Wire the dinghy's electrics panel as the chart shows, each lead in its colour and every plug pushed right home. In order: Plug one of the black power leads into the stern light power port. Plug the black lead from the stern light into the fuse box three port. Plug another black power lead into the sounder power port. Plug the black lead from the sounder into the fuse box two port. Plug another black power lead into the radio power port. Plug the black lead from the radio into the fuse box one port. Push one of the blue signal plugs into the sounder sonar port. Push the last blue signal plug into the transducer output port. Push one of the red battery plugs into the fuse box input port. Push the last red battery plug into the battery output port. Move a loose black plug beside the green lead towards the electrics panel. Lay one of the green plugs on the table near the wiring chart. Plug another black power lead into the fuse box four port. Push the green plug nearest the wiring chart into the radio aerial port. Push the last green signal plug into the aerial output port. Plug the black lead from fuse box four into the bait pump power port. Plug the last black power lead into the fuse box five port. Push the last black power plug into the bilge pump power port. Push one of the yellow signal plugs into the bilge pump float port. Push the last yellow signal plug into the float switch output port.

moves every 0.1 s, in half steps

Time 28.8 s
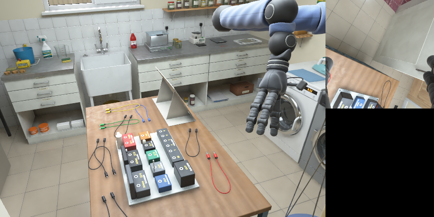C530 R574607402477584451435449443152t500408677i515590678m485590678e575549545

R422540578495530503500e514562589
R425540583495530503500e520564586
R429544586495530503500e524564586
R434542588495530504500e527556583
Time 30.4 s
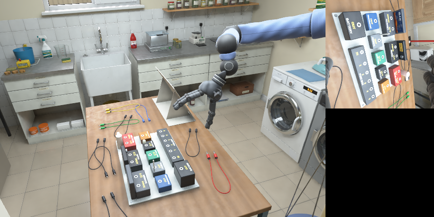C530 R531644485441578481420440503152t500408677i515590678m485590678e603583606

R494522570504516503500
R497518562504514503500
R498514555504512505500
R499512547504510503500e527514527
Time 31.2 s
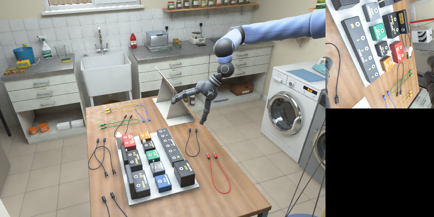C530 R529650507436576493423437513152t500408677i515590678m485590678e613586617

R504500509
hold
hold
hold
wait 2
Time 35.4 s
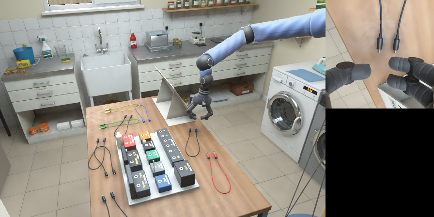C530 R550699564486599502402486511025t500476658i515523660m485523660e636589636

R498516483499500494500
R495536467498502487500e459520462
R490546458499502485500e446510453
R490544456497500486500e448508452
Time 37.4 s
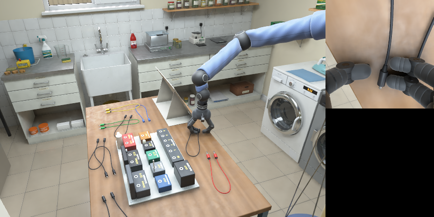C530 R552718553498600500401498512024t500476659i515524660m485521659e626596625

Rm500503503
hold
Rm500504503
R504502498m500505503
R504496498
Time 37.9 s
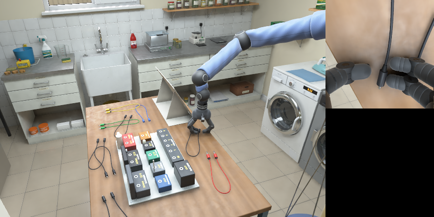C530 R553718553498600500401498512024t500476659i515524660m485521661e626596625

R508494498m500505502
R514494497
R518498496m500500499
R515502495m500498498
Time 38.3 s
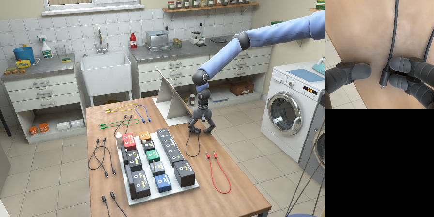C530 R555718553499600500401499512027t500476659i515524660m485526662e626596626

R510506497
Rm500498499
hold
Rt500499500i500500501
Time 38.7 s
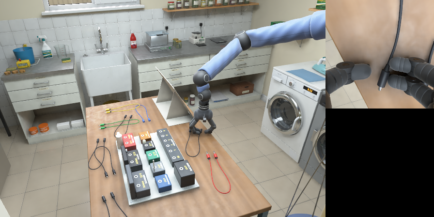C530 R556718552500600500401500512025t500476659i515524660m485524660e627597626

Rm500499500
Rt500504500i500496501m500495500
Ri500495500
Rm500495500
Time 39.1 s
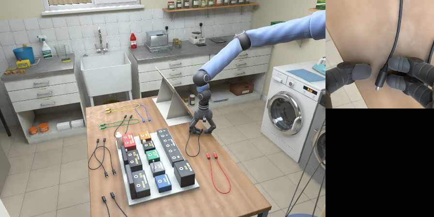C530 R556718552500600499401500512020t500478658i515521660m485520660e627597626

Rt500503500i500495500m500495500
R504500498t500503500i500496500m500495500
Ri500496500
Rt500503500i500496500m500496500
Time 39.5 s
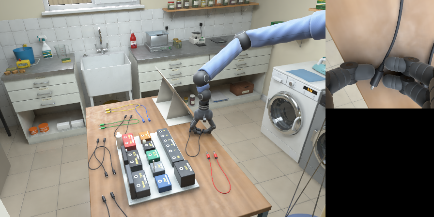C530 R556718552500600499401500512011t500481658i515516659m485515659e627597626

Rt500503501i500496501m500496501
Rt500504501i500496501m500496501
Rt500499500i500496500m500501500
Ri500495500m500501500
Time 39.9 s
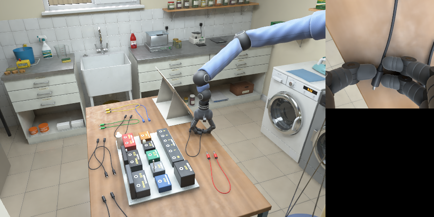C530 R556718552500600499401500512007t500483659i515513660m485513660e627597626

Ri500494500
hold
Ri500495500
Rt500502500i500499500m500499500
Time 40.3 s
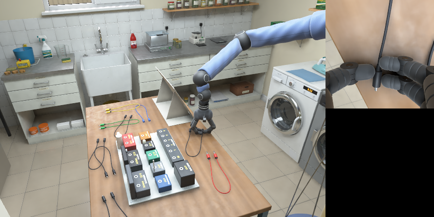C530 R556718552500600499401500512007t500481658i515508660m485513660e627597626

Rt500508497i500496497m500495498
Rt500513494i500492495m500491495
Rt500515492i500489494m500489494
hold
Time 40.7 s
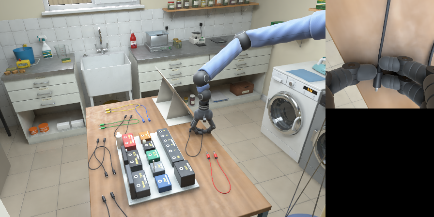C530 R556718552500600499401500512003t500484658i515508660m485513659e627597626

Rm500489495
hold
R504496498
R504488498
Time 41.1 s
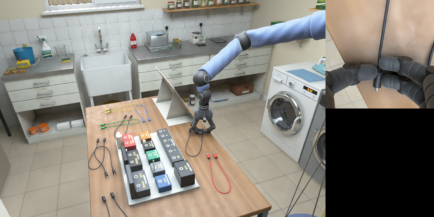C530 R556718552500600499401500512003t500485657i515508660m485513660e627597626

R504478498
R504464498502500504500t500510495i500490494m500490495
R504456498503500510500t500509496i500491495m500491496
R505454497503500514500e516476523
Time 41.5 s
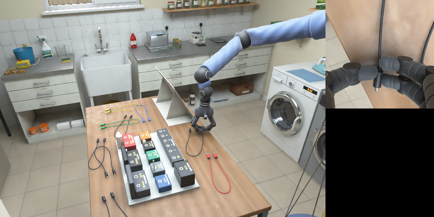C530 R556712552496600501401496512003t500485658i515508660m485513660e628594629

R505454496500500518500
R500450496495502518500
R494444492489502519500t500511494i500490494m500489494
R480430487477502525500i500489494
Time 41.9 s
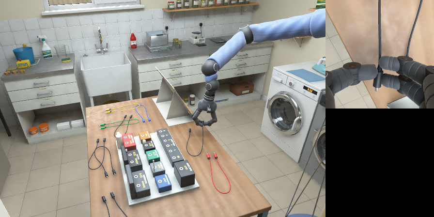C530 R555701551482598497402483513003t500485658i515508661m485513661e635589636

R464428476464502531500t500512493i500488493m500488493
R437440462455504540500t500513493m500487493
R415462453452508543500i500488493e562500536
R404478449455510544500e543518519
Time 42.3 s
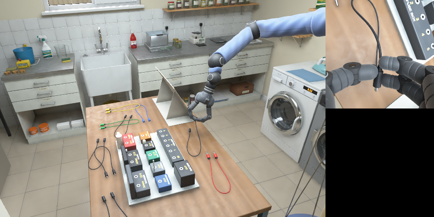C530 R541689543457586472410463525002t500485658i515508661m485512661e648585645

R400490446456514546500e528542502
R408496454458518545500e521558492
R419498457458524545500e513576480
R423496457455534544500e501598462
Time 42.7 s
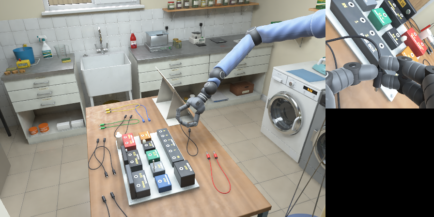C530 R519687533430557458429449549002t500486658i515507661m485512661e651597643

R423498457454542543500
R428498462458546536500
R437502466459548529500e474620410
R442500468460548524500e468616398
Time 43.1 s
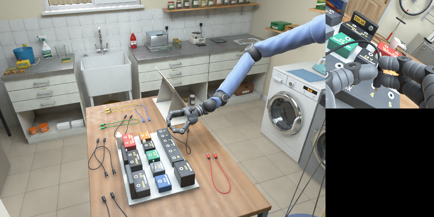C530 R502686525408525471463457582002t500485658i515507661m485512661e647621628

R444500467463548520500e470616383
R445500469464548518500e471612372
R447500468466546512500e467600365
R446500466469544509500e462588358
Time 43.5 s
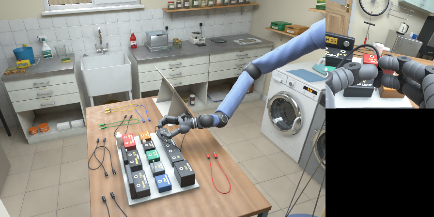C530 R489685520401511499497480598002t500485658i515507661m485512661e640643604

R441502466474544506500e456572350
R438504464479542502500e450556344
R447508468482536500500e456538359
R464516476488528499500e467524387
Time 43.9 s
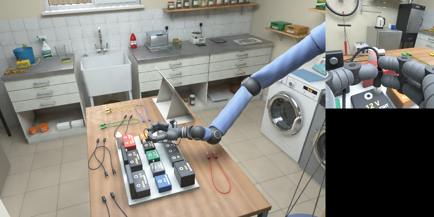C530 R476687514404511525525498597002t500485658i515507661m485512661e631654574

R479524488493516499500e480514423
R486530494e490508452
R495524498500502500500
R499508498
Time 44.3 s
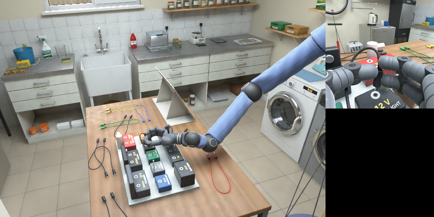C530 R472693513406512531532501595002t500485658i515507661m485512661e628656563

hold
hold
R500502496506500499500
R497508495511500499500
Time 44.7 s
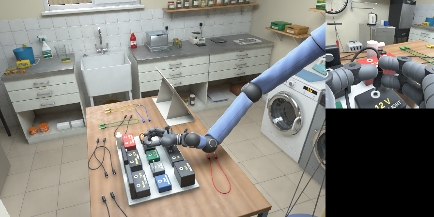C530 R471694513406512531532499595002t500485658i515507661m485512661e628656562

R495510494512500501500
R494510496512498501500
R495510498
R498512505
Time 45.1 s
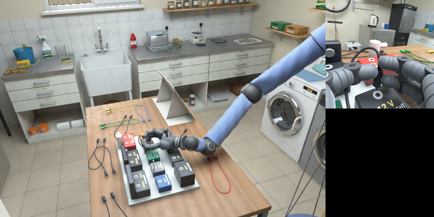C530 R469695512405509531531492595002t500485658i515507661m485512661e626656559

R504514505501500497500
R506516504
R510516502
R514516502501500497500
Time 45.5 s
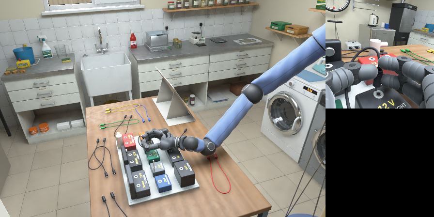C530 R469696512406509532531492595002t500485658i515507661m485512661e626656558

R514522502500500496500
R512526501
R510528502502500495500
R499500498500500500500
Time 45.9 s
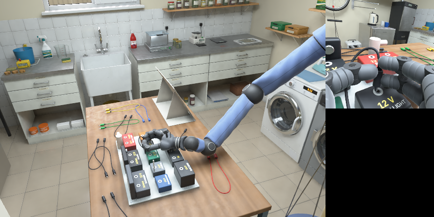C530 R470697512406511532531492595001t500485658i515507660m485512660e627657558

hold
hold
R505500497
hold
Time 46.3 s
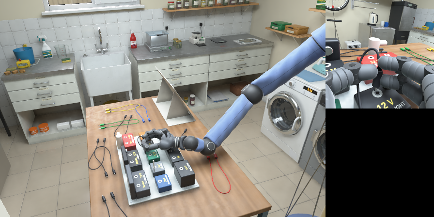C530 R469697512406510532531493595001t500485658i515506660m485511659e627657558

hold
R507484496
R507464496e495490518
R512450501499500498500e497484530
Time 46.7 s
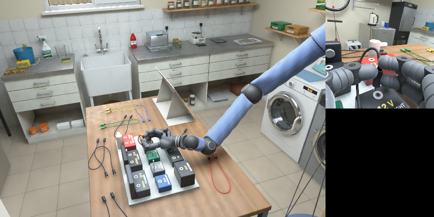C530 R469694512406510532531493595001t500485658i515506660m485511660e627656560

R522452505499500494500e503486538
R542464508497500481500
R559476511497500466500
R571486512499500453500e525492565
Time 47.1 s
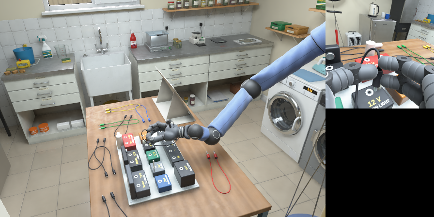C530 R478687514408525531530490595001t500485658i515506660m485511660e630654572

R577492511501498444500e528494557
R577496511504496436500
R577494511507492432500
R572494511506490435500
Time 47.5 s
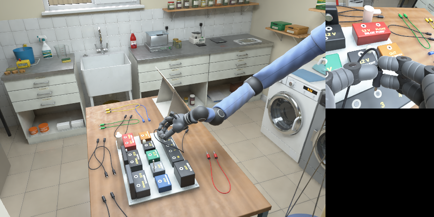C530 R494687516427562529518476595001t500485658i515506660m485511660e638656580

R568498511507486437500
R568502511506482439500
R575504512502476437500
R582508513501470437500
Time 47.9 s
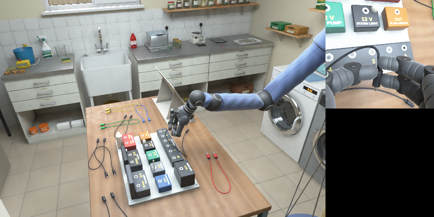C530 R510687519459588523491471595001t500486658i515506660m485511660e648672558

R588514512499460443500
R588522511496452451500
R584538508492446461500
R572558505490446471500
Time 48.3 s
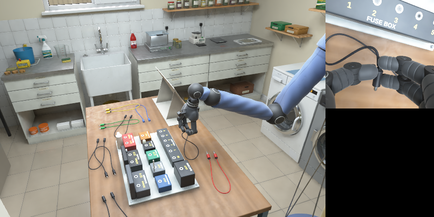C530 R529693522486599509449485585001t500486658i515506660m485511660e657680535

R548578503489456477500
R527580500490468480500
R513562498496480487500
R506542499499490494500
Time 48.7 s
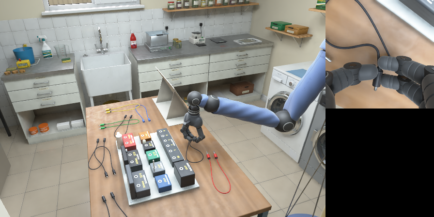C530 R536709522499600500428499569001t500486658i515506660m485511660e662682523

R505532497
R505528497
R505526497
R504522498
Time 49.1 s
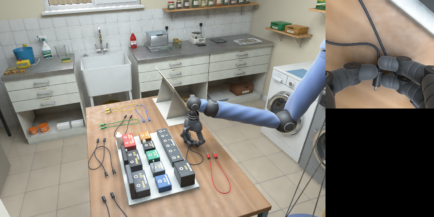C530 R537716522500600500427500568001t500485659i515506660m485511660e664683524

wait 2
Rt500514491i500488493m500488494
hold
Rt500513492i500490494m500489494
Rt500505496i500499497m500496497
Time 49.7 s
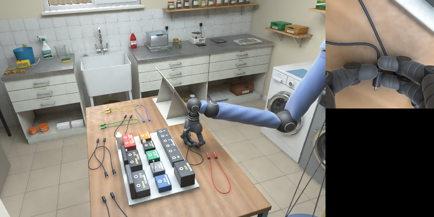C530 R537718522499600500427500568001t500485659i515506660m485511660e665683524

Rt500495500i500510499m500507499
Rt500490500i500513499m500511500
R502500499t500489501i500516500m500512500
Ri500512501m500508501
